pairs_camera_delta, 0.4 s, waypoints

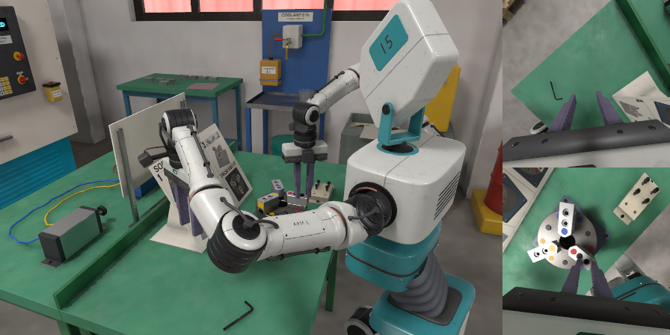R 163 80 1143, 3 91 42, 99 -9 13, 24. L -147 139 884, 2 90 43, -63 -32 71, 50. Base. Camera 697, -2 -91 -42

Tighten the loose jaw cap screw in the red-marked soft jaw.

R: position x=+1 y=+0 z=+1 rotation rx=-0.1 ry=-6.5 rz=-3.0 grip=-2 | L: position x=+0 y=+0 z=+0 | base forward=+0 left=+0 turn_left=+0.0
